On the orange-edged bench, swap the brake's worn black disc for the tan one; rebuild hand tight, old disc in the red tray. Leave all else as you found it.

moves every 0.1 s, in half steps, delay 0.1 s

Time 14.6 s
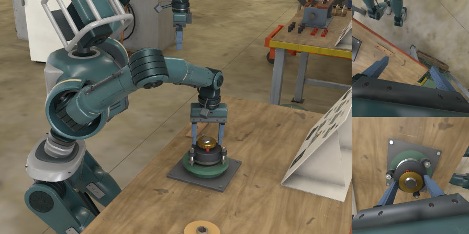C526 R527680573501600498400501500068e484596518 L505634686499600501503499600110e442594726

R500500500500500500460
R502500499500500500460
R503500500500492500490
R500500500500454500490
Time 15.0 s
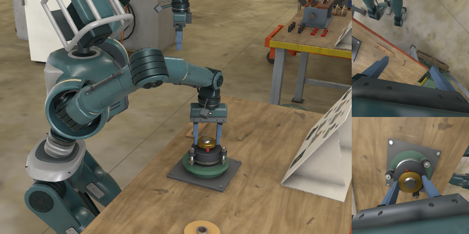C526 R526680573501600498400501498059e484597518 L505634686499600501503499600110e442594726

R500500500500412500490
R500500500500390500500
R500500500500386500500
R499500498500388500500
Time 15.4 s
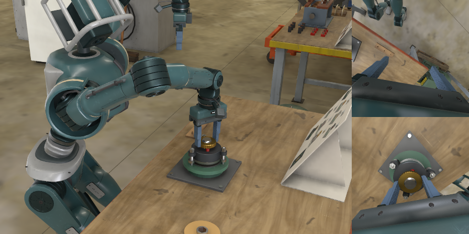C526 R526680573502600499428501431058e486603514 L505634686499600501503499600110e442594726

R499500498500388500500e507522486
R499502498500388500500
R499502498500388500500
R498502501500390500500e506520492
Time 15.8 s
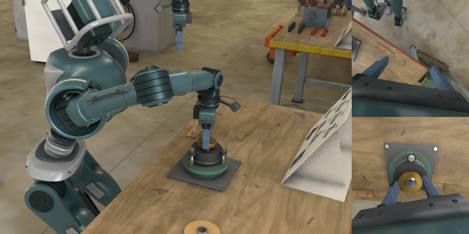C526 R527680573502600501505501400058e488608511 L505634686499600501503499600110e442594726

R498502501500390500500
R498502501500388500500
R498502501500388500500
R498500501500388500500e505516496
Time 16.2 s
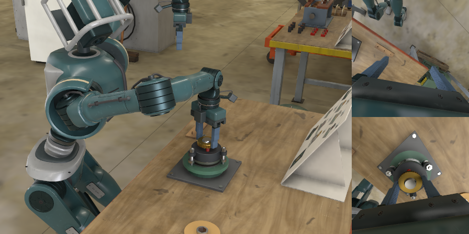C526 R527680573501600502571501429058e489611509 L505634686499600501503499600110e442594726

R498500501500388500500
R498500501500388500500
R498500501500388500500e505516496
R500500503500388500500
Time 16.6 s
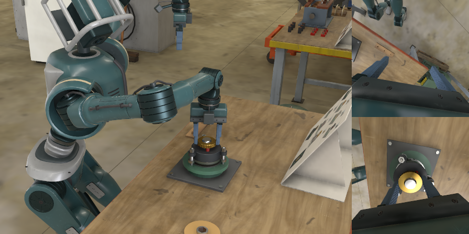C526 R527680573499600502600501507058e490616508 L505634686499600501503499600110e442594726

R500500503500388500500
R501500502500390500500e504512499
R501500502500390500500
R501500502500388500500
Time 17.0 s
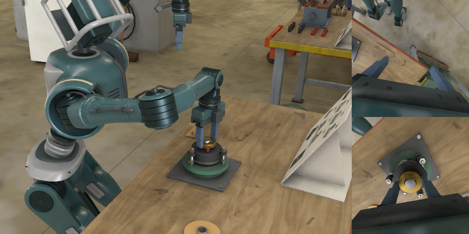C526 R527680573498600500552501585058e491620507 L505634686499600501503499600110e442594726

R500500500500388500500e503510500
R498500501500388500500
R498502501500390500500
R498502501500388500500
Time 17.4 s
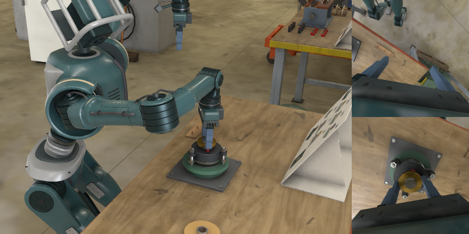C526 R526680573498600498471501596058e492623507 L505634686499600501503499600110e442594726

R498502501500396500500e502508499
R498502501500436500500
R498504501500478500500
R498504501500496500500
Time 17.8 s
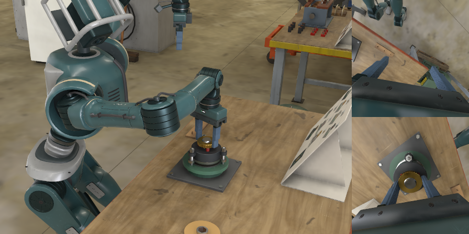C526 R526680573499600498429501570058e492624507 L505634686499600501503499600110e442594726

hold
R498504501500500500514
R498504501500500500512
hold
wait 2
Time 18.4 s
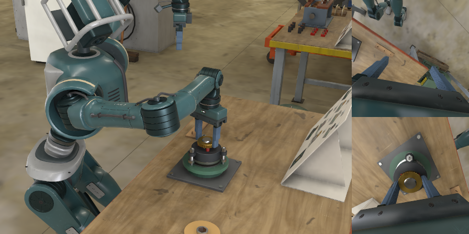C526 R526680573499600498428501569058e492624507 L505634686499600501503499600110e442594726

hold
R500500500
hold
R502500499500510500500
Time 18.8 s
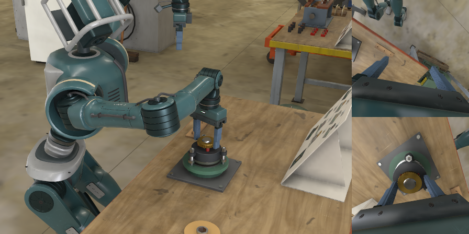C526 R526680573499600498428501569070e492624507 L505634686499600501503499600110e442594726

R502500499500550500500
R500498500500592500500
R498498501500610500500
R498500501500614500500e497484503
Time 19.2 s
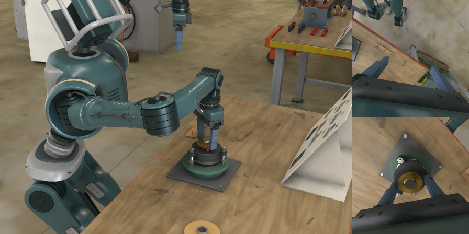C526 R526680573498600498468501595070e492623507 L505634686499600501503499600110e442594726

R500500500500616500500
R500500500500616500500
R501500502500614500500e495480504
R500500500500614500500
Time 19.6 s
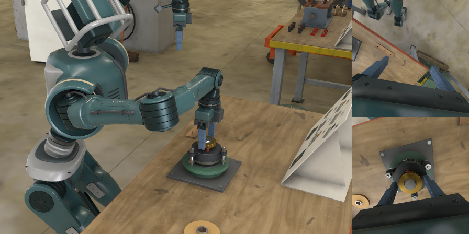C526 R527680574497600500561501579070e491619507 L505634686499600501503499600110e442594726

R500500500500616500500
R502500499500616500500
R502500499500616500500e494482502
R499500498500614500500
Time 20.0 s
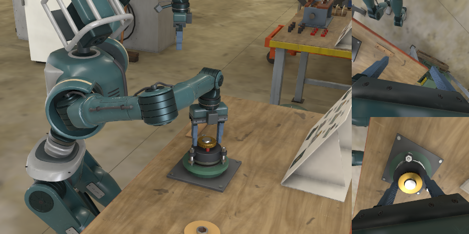C526 R527680573498600502600502503070e490616508 L505634686499600501503499600110e442594726

R497500500500614500500
R498500501500614500500e495478507
R500500500500614500500
R502500499500616500500
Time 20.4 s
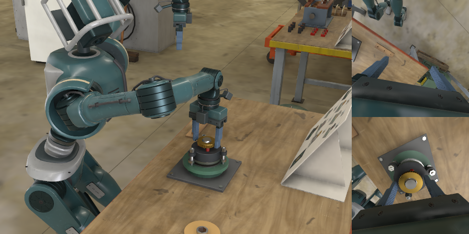C526 R527680573500600502575502434070e489613509 L505634686499600501503499600110e442594726

R500500500500616500500e492478509
R498500501500614500500
R497498500498614501500
R500498500500614500500
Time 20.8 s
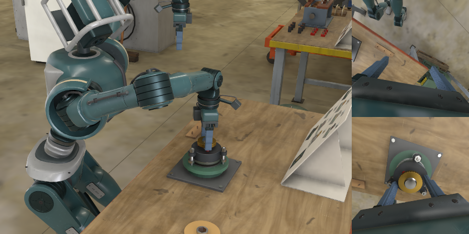C526 R526680573502600501486501401070e487607511 L505634686499600501503499600110e442594726

R502500499500616500500e492472515
R500500500500608500500
R500500500500566500500
R500500500498522501500
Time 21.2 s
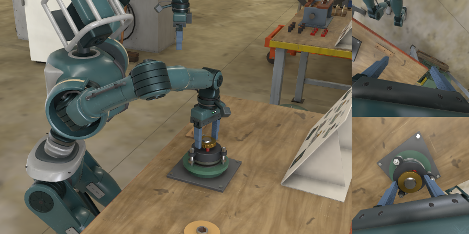C526 R526680573502600500426501433070e486603513 L505634686499600501503499600110e442594726

R500500500
R500500500500500500500
hold
R500500500500500500460
R500500500500500500460
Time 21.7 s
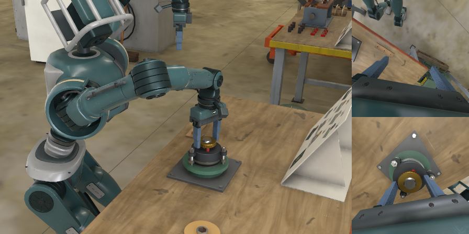C526 R526680573502600499423501436069e486602514 L505634686499600501503499600110e442594726

R500500500500500500460
R499500498500500500460
R499500498500492500490
R500500497500450500490
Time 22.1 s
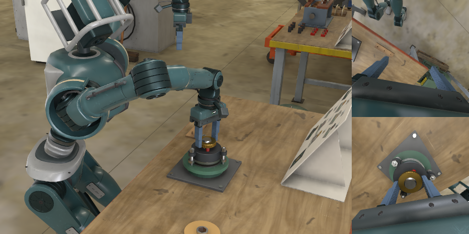C526 R526680573502600499423501436059e486602514 L505634686499600501503499600110e442594726

R500500497500406500490
R502500499500388500500
R502498499500384500500e506520489
R503498497500384500500
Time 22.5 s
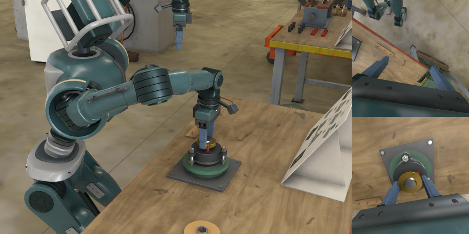C526 R526680573502600501482501402059e488607511 L505634686499600501503499600110e442594726

R503498497502384499500
R502498499502384499500e505520490
R502498499502384499500
R503498500502382499500
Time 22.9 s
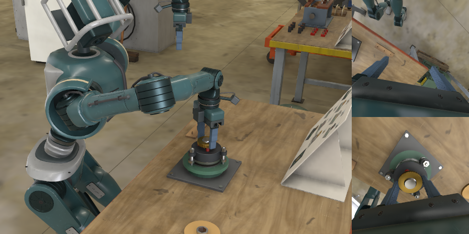C526 R527680573500600502564501424059e489612509 L505634686499600501503499600110e442594726

R501498502500382500500e505518496
R501498502500384500500
R501498502500384500500
R500498500501384502500e503514495
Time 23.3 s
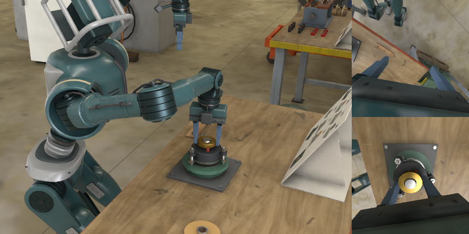C526 R527680573499600502600501491059e490615508 L505634686499600501503499600110e442595726

R500498500501384502500
R500498500500384500500
R498498501500384500500e504514499
R498498501500384500500
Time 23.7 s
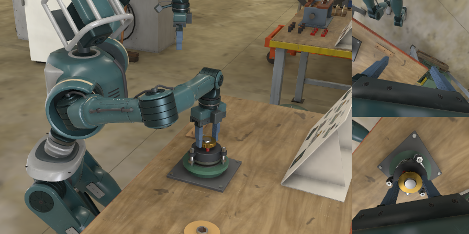C526 R527680573498600500562501579059e491620507 L505634686499600501503499600110e442594726

R500498500500384500500
R499498498500382500500e502510499
R499498498500384500500
R499498498500384500500
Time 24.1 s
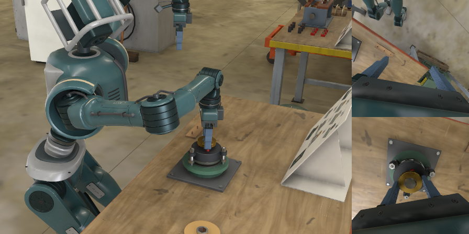C526 R527680573498600498478501598059e492623507 L505634686499600501503499600110e442595726

R499498498500392500500
R499498498500432500500
R500498497500476500500
hold
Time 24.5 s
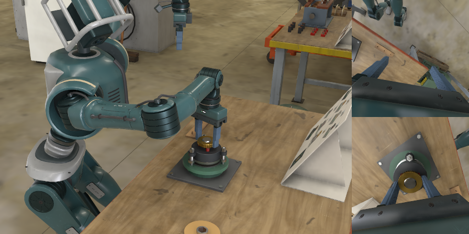C526 R526680573500600498426501567059e492625506 L505634686499600501503499600110e442594726

hold
R500498497500502500514
R500498497500502500511
hold
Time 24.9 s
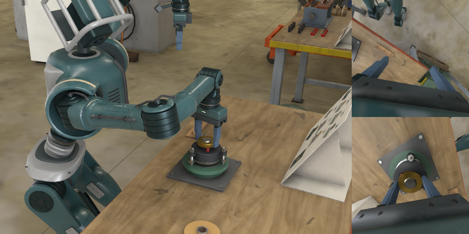C526 R526679573500600498424501566065e492625506 L505634686499600501503499600110e442594726

hold
R499500501500508500500
R500500500500548500500e498490501
R500500500500592500500
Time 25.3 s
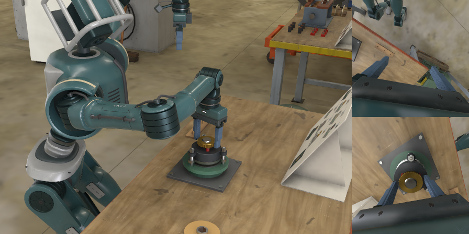C526 R526679573500600498430501571070e492624506 L505634686499600501503499600110e442594726

R500500500498612501500e497482503
R498502501501614502500
R500502503500614500500
R500502500500614500500e497484503
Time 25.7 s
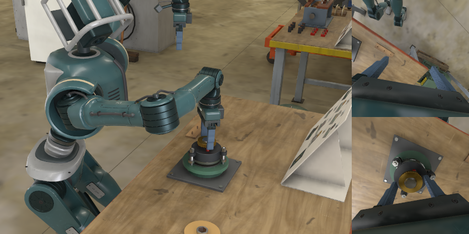C526 R527679573498600499494501600070e491622507 L505634686499600501503499600110e442594726

R500500500500616500500
R500498500500616500500
R500500500500614500500e495484504
R500500500500614500500
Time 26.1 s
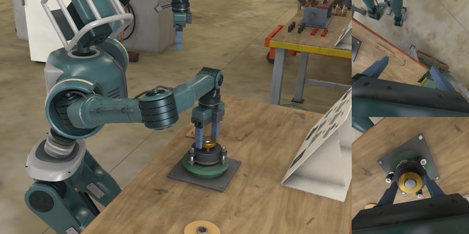C526 R527680573498600501573501568070e491619507 L505634686499600501503499600110e442594726

R500500500500616500500
R500500500500616500500e494480502
R499500498500614500500
R499500498500614500500
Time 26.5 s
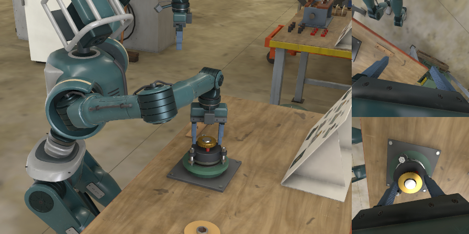C526 R527680573499600502597501476070e489614508 L505634686499600501503499600110e442594726

R500500500500614500500e494480505
R500500500500614500500
R500500500500616500500
R500500500500616500500e492476509
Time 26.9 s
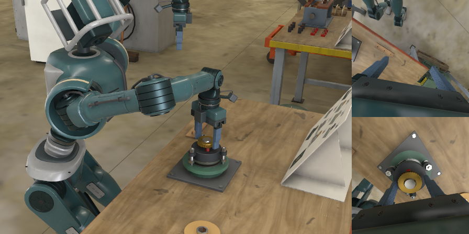C526 R527680573501600502554502416070e489611509 L505634686499600501503499600110e442594726

R500498500500614500500
R500498500500614500500
R500500500498616501500
R500500500498606501500e493474514
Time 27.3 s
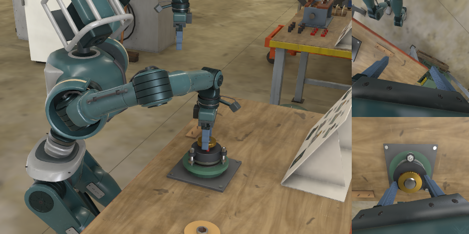C526 R526680573502600501460501409070e487605512 L505634686499600501503499600110e442594726

R502500499500566500500
hold
R499500498500504500500
hold
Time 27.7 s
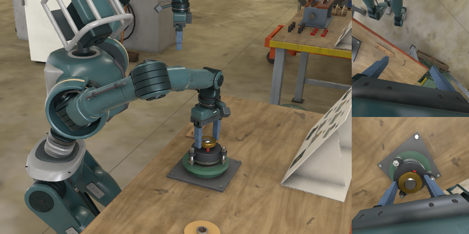C526 R526680572502600500427501432070e486603513 L505634686499600501503499600110e442594726

R500500500
R500500500500498500460
R500500500500498500460
R500500500500500500460
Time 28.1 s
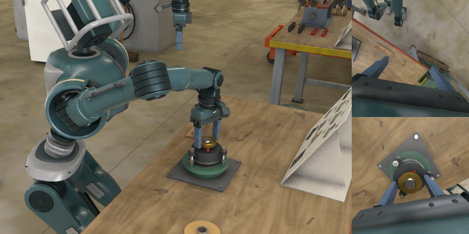C526 R526679572502600500427501432069e486603513 L505634686499600501503499600110e442594726

R499500498500500500460
R499500498500492500490
R498500501500452500490
R498500501500408500490
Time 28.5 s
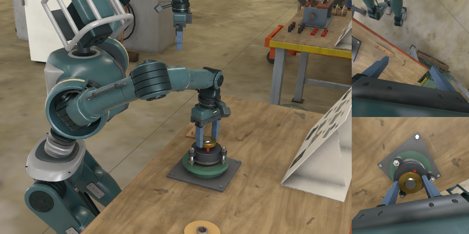C526 R527679573502600500432502427060e486604512 L505634686499600501503499600110e442594726

R498500501500388500500
R497500500500384500500e506520492
R497500500500382500500
R497500500500382500500
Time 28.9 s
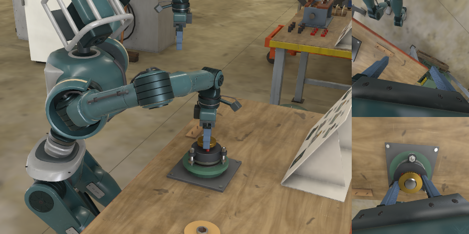C526 R527679573502600501497502400060e488608511 L505634686499600501503499600110e442594726

R499500498500384500500
R499500498500384500500e505518493
R499500498500384500500
R499500498500384500500
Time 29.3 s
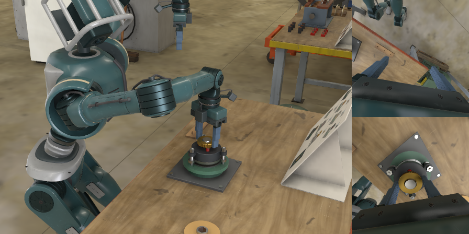C526 R527679573500600503582501442060e489613509 L505634686499600501503499600110e442594726

R497500497500384500500e503516495
R499500496500384500500
R499500496500384500500
R499498496500384500500
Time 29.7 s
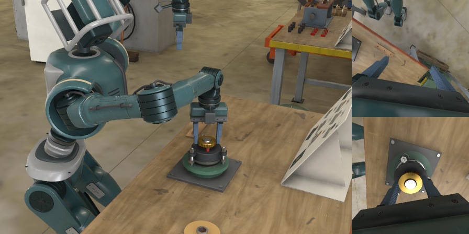C526 R527679574498600502597501526060e490618507 L505634686499600501503499600110e442594726

R500500497500384500500e502512496
R500500497500384500500
R500500497500384500500
R502500499502384499500e503514497
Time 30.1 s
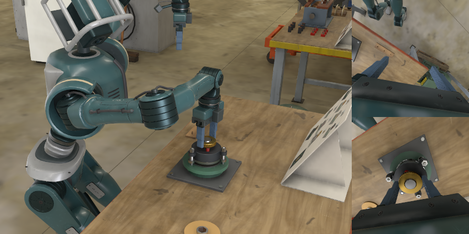C526 R526679574497600500541501591060e491621507 L505634686499600501503499600110e442594726

R502500499502384499500
R500500500502384499500
R500500500502384499500e500508497
R500500500500392500500
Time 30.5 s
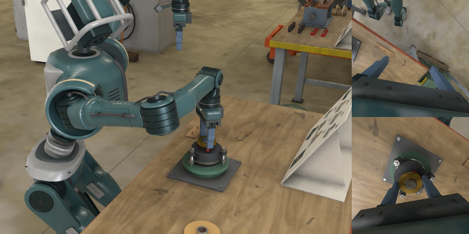C526 R526679573499600498456501590060e492623506 L505634686499600501503499600110e442594726

R500500500500434500500
hold
hold
hold
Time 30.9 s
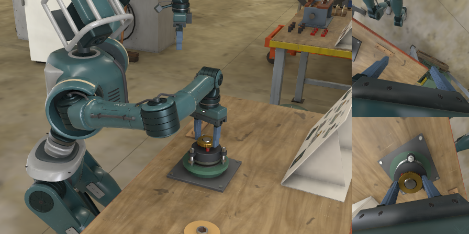C526 R526679573500600497424501565060e492624506 L505634686499600501503499600110e442594726

R498500501500500500514
R498500501500500500510
hold
hold
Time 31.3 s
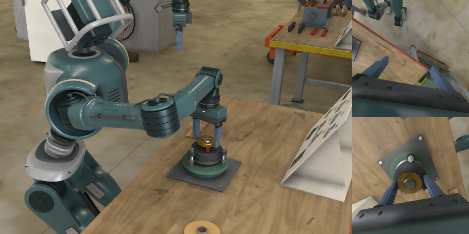C526 R526679573500600497424501565070e492624506 L505634686499600501503499600110e442594726

R502500499500526500500
R502500499500572500500
R501498502500604500500
R501498502500614500500e497484503
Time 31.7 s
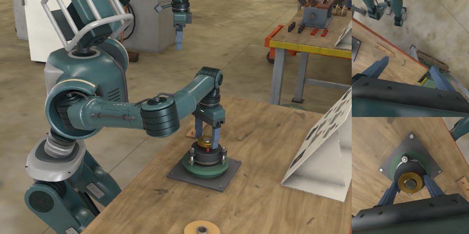C526 R526679573499600498452501588070e492624506 L505634686499600501503499600110e442594726

R501500502500614500500
R500500503500614500500
R500502500500614500500e496484501
R499500498500614500500
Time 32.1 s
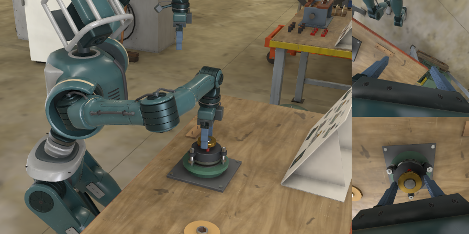C526 R527679574497600499536502593070e491621507 L505634686499600501503499600110e442594726

R500500500500614500500
R500500500500616500500e495482504
R500500500500616500500
R500500500500614500500
